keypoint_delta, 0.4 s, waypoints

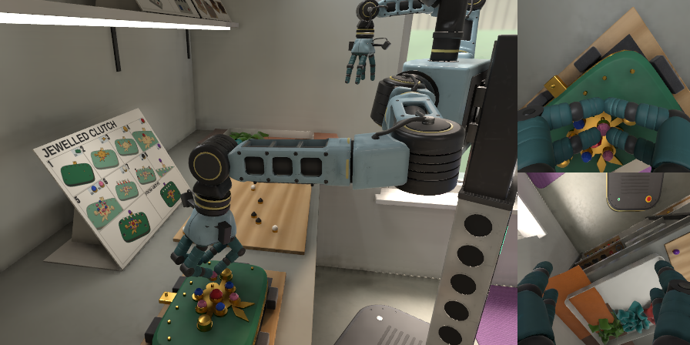R 362 149 1307, 0 100 0, -62 0 -78, 112, tips 19 -66 131, 19 66 131, -19 66 131, -19 -66 131. L -92 402 535, -11 99 3, 76 7 64, 0, tips 19 6 108, 19 -7 108, -19 -10 109, -19 10 109. Base. Camera 476, 0 36 93, 100 0 0

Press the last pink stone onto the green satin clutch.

R500500500500500500500500500 L496505497523499505516501515t500499499i500502499m500505497r500495497 B500500500
